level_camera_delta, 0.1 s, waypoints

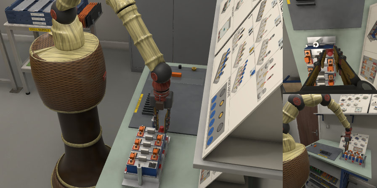R 43 1020 1136, -1 100 0, 98 1 -22, 27. Base. Camera 1136, -3 59 80, 100 4 0

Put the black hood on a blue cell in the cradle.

R500492500500500500500 B500499500
